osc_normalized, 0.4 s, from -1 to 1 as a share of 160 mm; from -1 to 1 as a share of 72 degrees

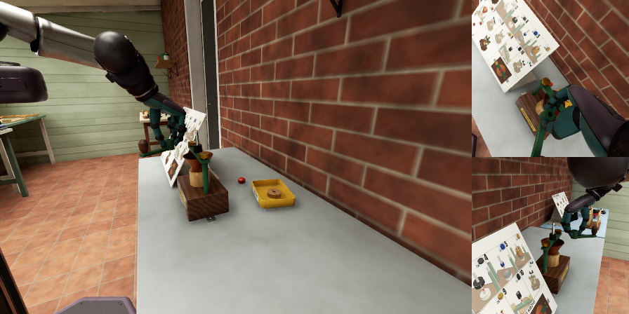R 366 -258 214, -2 2 -100, 100 8 -2, 18, tips 15 30 124, 24 62 126, 6 62 125, -10 42 56, -22 42 51. Base. Camera 98 -793 348, 67 68 -31, 71 -71 -2

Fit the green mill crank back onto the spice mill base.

[0.341, -0.103, 0.243, 0.003, 0.010, 0.539, 0.95, 0.006, -0.004, -0.001, 0.001, -0.008, -0.006, 0.000, 0.000, 0.000, 0.003, 0.009, -0.004, 0.000, 0.000, 0.000, 0.000, 0.000, 0.000]
